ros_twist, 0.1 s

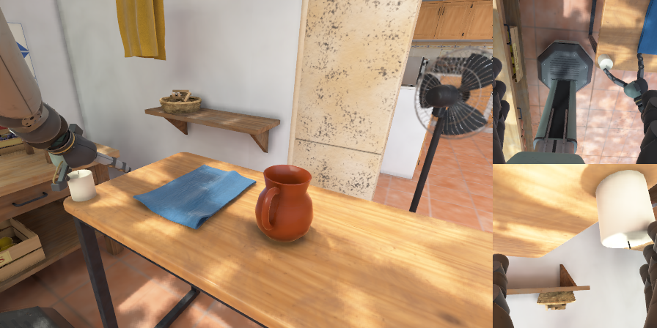R 354 -278 865, 58 40 -71, -57 82 -1, 126, tips 0 -75 145, 23 74 147, 0 74 147, -23 74 147. L 482 -64 1312, 0 0 -100, 0 -100 0, 126, tips 0 76 145, 23 -74 147, 0 -74 147, -23 -74 147. Camera 18 -933 1154, 79 47 -39, 52 -86 2

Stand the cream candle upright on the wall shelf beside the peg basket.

right_twist: {linear: {x: 0.000, y: 0.000, z: 0.000}, angular: {x: 0.00, y: 0.00, z: 0.00}}
right_gripper: {position: 0.126}
right_thumb: {thumb_x: 0.000, thumb_y: 0.000, thumb_z: 0.000}
right_index: {index_x: 0.000, index_y: 0.000, index_z: 0.000}
right_middle: {middle_x: 0.000, middle_y: 0.000, middle_z: 0.000}
right_ring: {ring_x: 0.000, ring_y: 0.000, ring_z: 0.000}
left_twist: {linear: {x: 0.000, y: 0.000, z: 0.000}, angular: {x: 0.00, y: 0.00, z: 0.00}}
left_gripper: {position: 0.126}
left_thumb: {thumb_x: 0.000, thumb_y: 0.000, thumb_z: 0.000}
left_index: {index_x: 0.000, index_y: 0.000, index_z: 0.000}
left_middle: {middle_x: 0.000, middle_y: 0.000, middle_z: 0.000}
left_ring: {ring_x: 0.000, ring_y: 0.000, ring_z: 0.000}
